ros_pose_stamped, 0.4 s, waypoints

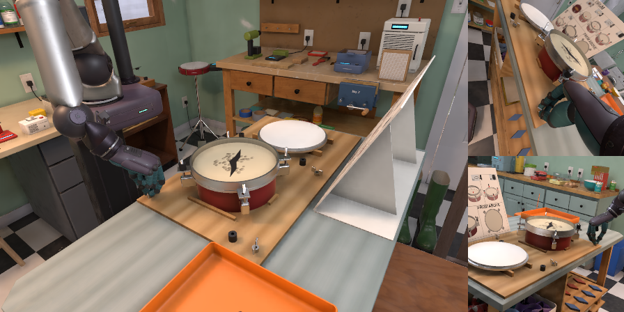R 424 -64 30, 0 0 -100, 58 82 0, 0, tips 16 39 124, 24 52 126, 6 51 125, -10 43 56, -22 42 50. Base. Camera 1024 -319 469, -64 58 -50, 69 72 -5
pose: {position: {x: 0.4239, y: -0.0638, z: 0.0304}, orientation: {x: -0.303, y: -0.953, z: 0.000, w: 0.001}}
gripper: {position: 0.0000}
thumb: {thumb_x: 0.0158, thumb_y: 0.0389, thumb_z: 0.1243}
index: {index_x: 0.0238, index_y: 0.0515, index_z: 0.1259}
middle: {middle_x: 0.0059, middle_y: 0.0514, middle_z: 0.1249}
ring: {ring_x: -0.0104, ring_y: 0.0430, ring_z: 0.0556}
little: {little_x: -0.0222, little_y: 0.0419, little_z: 0.0504}
base: {forward: 0.0000, left: 0.0000, turn_left: 0.000}

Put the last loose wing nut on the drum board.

pose: {position: {x: 0.4237, y: -0.0636, z: 0.0298}, orientation: {x: -0.303, y: -0.953, z: 0.000, w: 0.001}}
gripper: {position: 0.0233}
thumb: {thumb_x: 0.0156, thumb_y: 0.0228, thumb_z: 0.1242}
index: {index_x: 0.0237, index_y: 0.0709, index_z: 0.1259}
middle: {middle_x: 0.0059, middle_y: 0.0668, middle_z: 0.1249}
ring: {ring_x: -0.0104, ring_y: 0.0420, ring_z: 0.0576}
little: {little_x: -0.0222, little_y: 0.0409, little_z: 0.0514}
base: {forward: -0.0001, left: 0.0000, turn_left: 0.000}
